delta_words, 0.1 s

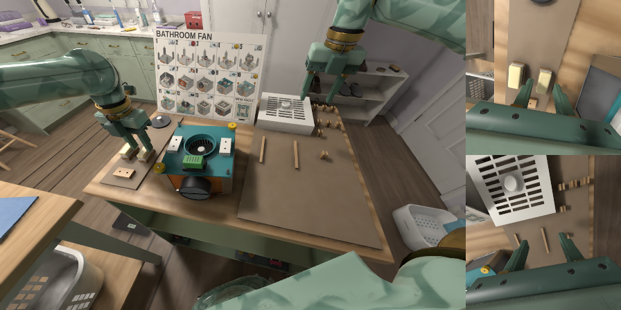R 237 231 410, 0 100 0, 98 0 -21, 60. L -279 344 325, -1 100 0, 98 1 -19, 40. Base. Head -17 50. Camera 1264, 0 77 64, 100 0 0

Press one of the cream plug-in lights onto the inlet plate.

R right 0 L down 3 tipaway 0 B500500500 E500500
